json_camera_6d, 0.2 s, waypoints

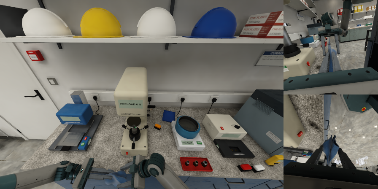R -115 466 535, -70 58 42, -3 56 -83, 65. L -174 448 527, 98 16 7, -3 56 -83, 11. Camera 1659, 0 -83 -56
{"right": {"position": [-0.115, 0.466, 0.535], "rotation": [0.717, 0.587, 0.376, -0.026, 0.562, -0.826], "gripper": 0.065}, "left": {"position": [-0.174, 0.448, 0.527], "rotation": [0.172, -0.813, -0.556, -0.028, 0.560, -0.828], "gripper": 0.011}}

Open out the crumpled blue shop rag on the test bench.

{"right": {"position": [-0.129, 0.457, 0.530], "rotation": [0.722, 0.583, 0.372, -0.027, 0.562, -0.827], "gripper": 0.065}, "left": {"position": [-0.174, 0.448, 0.527], "rotation": [0.171, -0.813, -0.556, -0.027, 0.561, -0.828], "gripper": 0.009}}
